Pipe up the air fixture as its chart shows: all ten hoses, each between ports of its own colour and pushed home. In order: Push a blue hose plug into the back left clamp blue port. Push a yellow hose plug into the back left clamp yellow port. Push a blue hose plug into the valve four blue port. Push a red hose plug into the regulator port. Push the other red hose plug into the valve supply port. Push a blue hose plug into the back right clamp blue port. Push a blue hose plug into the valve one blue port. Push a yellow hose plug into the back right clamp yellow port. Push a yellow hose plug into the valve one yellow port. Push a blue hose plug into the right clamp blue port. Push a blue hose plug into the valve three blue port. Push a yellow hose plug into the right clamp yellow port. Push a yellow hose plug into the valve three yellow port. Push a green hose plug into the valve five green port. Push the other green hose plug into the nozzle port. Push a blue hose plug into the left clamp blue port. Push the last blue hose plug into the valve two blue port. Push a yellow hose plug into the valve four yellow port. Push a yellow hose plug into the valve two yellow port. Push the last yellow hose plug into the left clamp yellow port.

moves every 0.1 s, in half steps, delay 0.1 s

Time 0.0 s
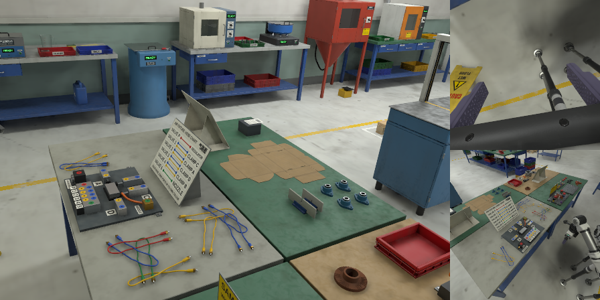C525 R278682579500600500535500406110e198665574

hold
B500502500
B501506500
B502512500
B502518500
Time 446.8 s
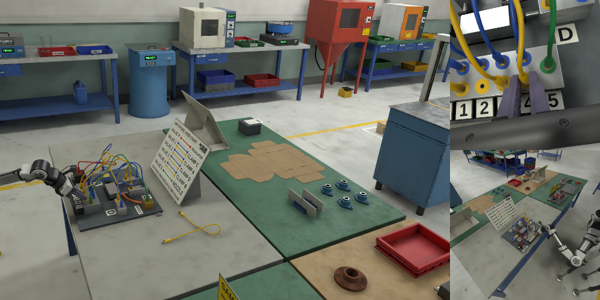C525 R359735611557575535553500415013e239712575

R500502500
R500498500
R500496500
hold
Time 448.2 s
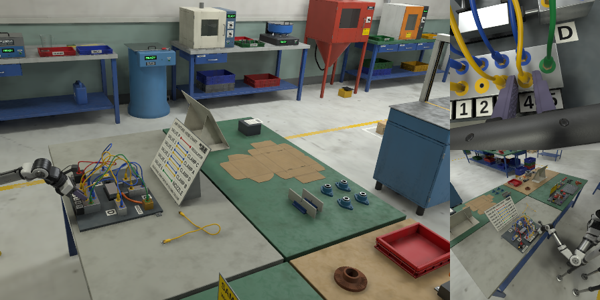C525 R359735611555577534553500415022e240711576

R481474491
R472458485e477482501
R469444483e474476504
R470436480e477472507
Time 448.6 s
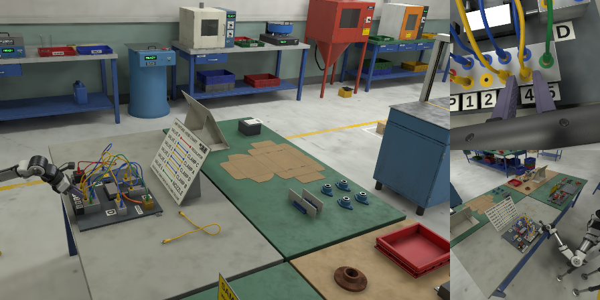C525 R354727608555577534553500415022e236708576

R473436481e482474510
R481448486e489478509
R486466493e494484507
R495482498e497490503
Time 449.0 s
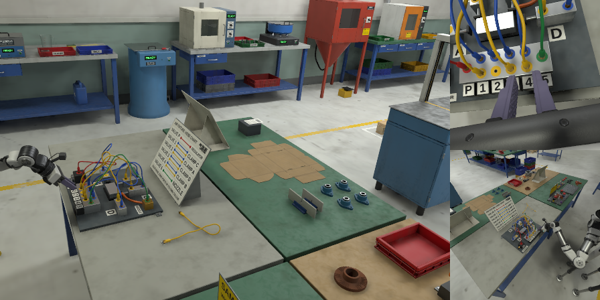C525 R350717605555576534553500415022e233704578

hold
hold
hold
hold
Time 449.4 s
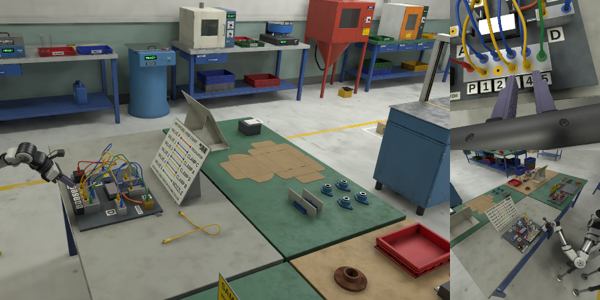C525 R349715605555577534553500415022e233703578

hold
R503490497505502502500
R508476492513508505500
R513462490522512510500
R515456489528516515500
R518452490530516516500
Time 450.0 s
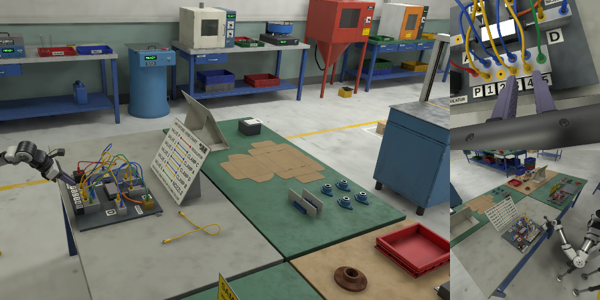C525 R351709603552575540546515412022e236697583

R520452490528516516504
R521454489527516519500e538432545
R520458490528516521500e539428542
R518462492526516522500
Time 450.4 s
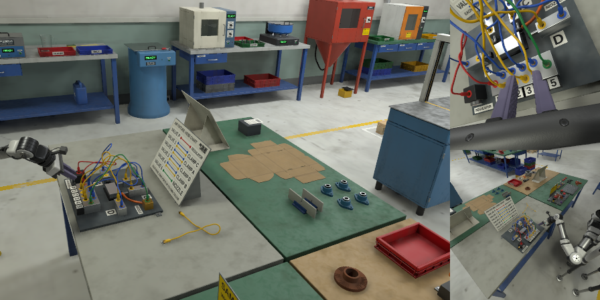C525 R355701602548573548534534413026e243684592

R518466492526514522500
R520472496525514524500
R519480499523514525500
R518484501523514525500
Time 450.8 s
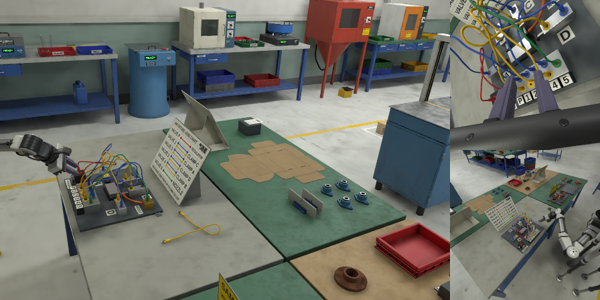C525 R359694600542571556518554418026e253671598

R518486501521514526503
R520488500520514528500
R520490500520514528500e548442511
R520490500520514528496
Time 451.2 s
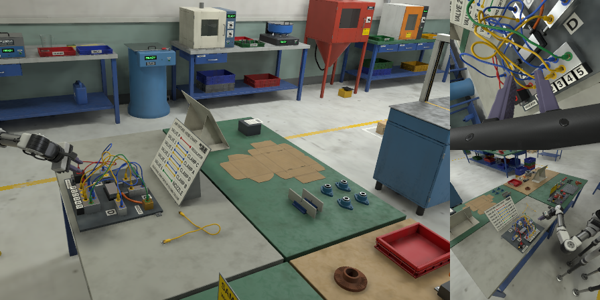C525 R363692601534570563498567426029e262661600

R520488500519514529500
R522490500517512530500
R522490502516512532506
R520492502514512533500
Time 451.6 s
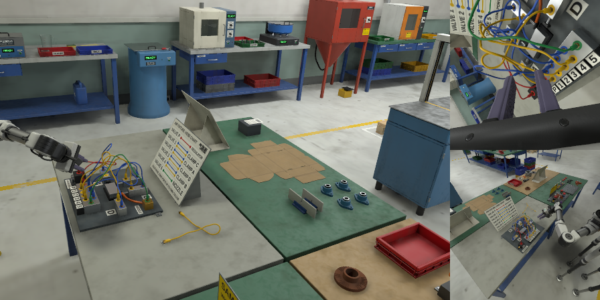C525 R368689601525568570474574438025e272651601

R520492502514512533500e552454494
R522494502513512531500e551440487
R523494503512512534500e551428481
R523492503510512535504e551440481
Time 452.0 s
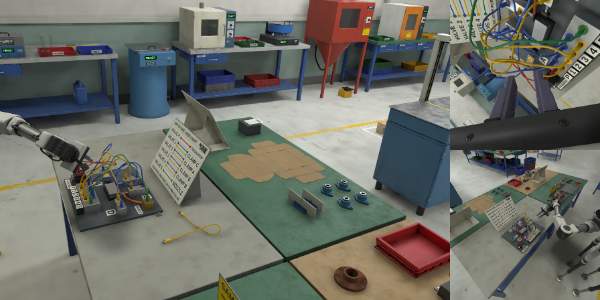C525 R371688601516566573455571446025e283639599

R523490503507512534500e550460484
R523492503507512534500e548474485
R522496506506510534500e549478482
R524496505506510534500
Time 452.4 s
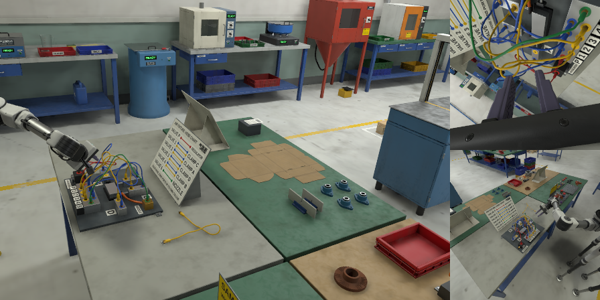C525 R377687602505565576432558455029e293632595

R526494505504510535500
R526496506502512536500
R525496507502512536500
R525496509502510536503
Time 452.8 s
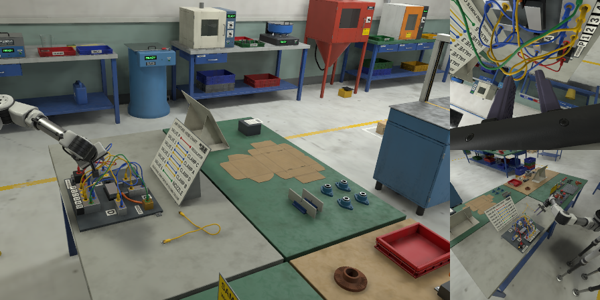C525 R381686604496563577418542461029e303630592

R525498507499510535500
R522498506498508527500
R514500503499506518500
R507500501499502509503
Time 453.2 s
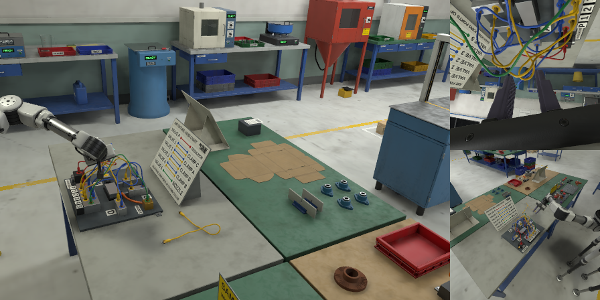C525 R386685605487562577408522466032e310630589

R503500501500500504497
hold
hold
hold
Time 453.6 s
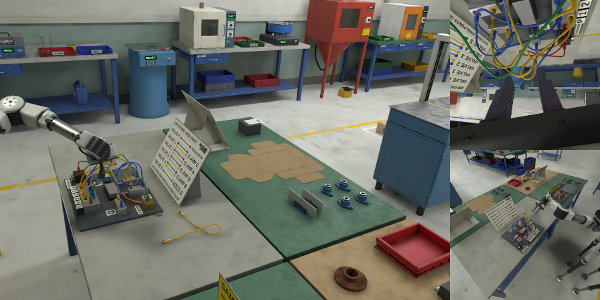C525 R386685605485562577408520466029e311630588

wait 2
B502499500
B508495500
B516488500
B526481500
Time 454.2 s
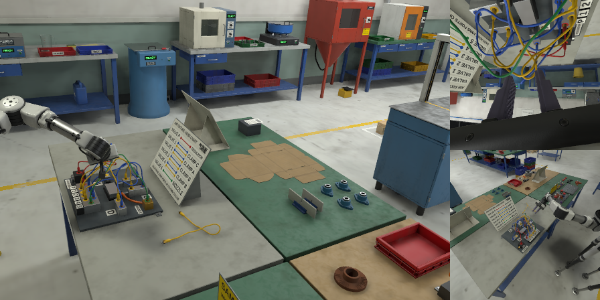C525 R388685605485562577408520466029e314630588

B534474500
B542469500
B547464500
B552461499
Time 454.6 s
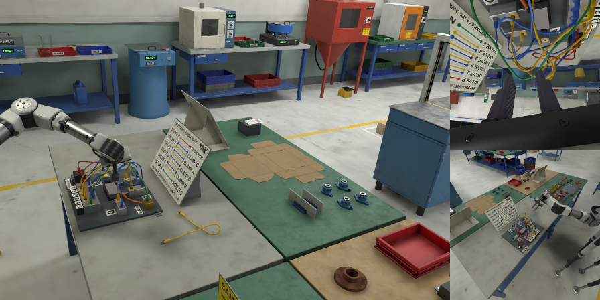C525 R408685599485562577408520466029e333630582

B556458499
B558457500
B558457500
B557458500
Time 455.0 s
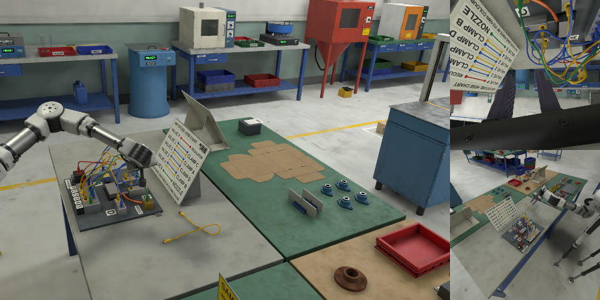C525 R437686591485562577408520466029e361630575

B555459499
B551462500
B545466500
B539471500
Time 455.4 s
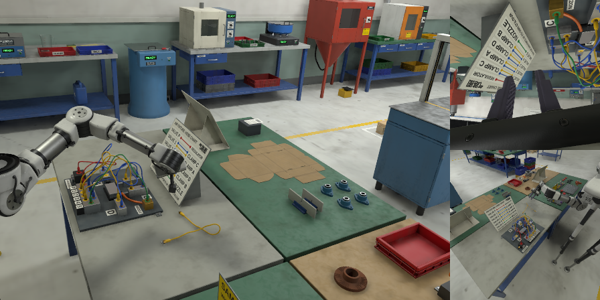C525 R462686584485562577408520467029e387630568

B532476500
B524482500
B515489500
hold
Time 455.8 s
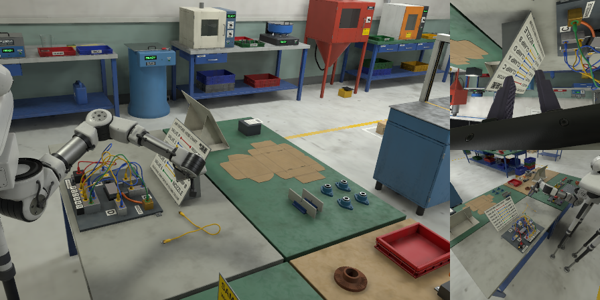C525 R474686581485562577408520467029e400630564

hold
hold
hold
hold
